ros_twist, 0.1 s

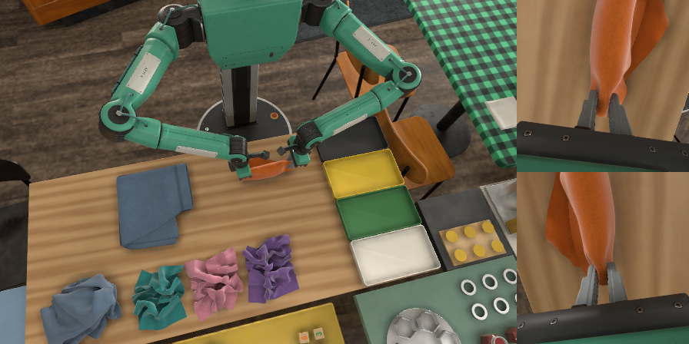R 501 -114 61, 0 14 -99, 100 0 0, 13. L 500 68 59, 0 -21 -98, -100 0 0, 16. Base. Camera 1034 -239 1293, -39 13 -91, 25 97 3

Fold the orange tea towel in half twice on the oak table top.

right_twist: {linear: {x: 0.048, y: 0.005, z: -0.030}, angular: {x: 0.00, y: 0.00, z: 0.00}}
right_gripper: {position: 0.009}
left_twist: {linear: {x: 0.051, y: 0.004, z: -0.034}, angular: {x: 0.00, y: 0.00, z: 0.00}}
left_gripper: {position: 0.011}
cmd_vel: {linear: {x: 0.000, y: 0.000}, angular: {z: 0.00}}
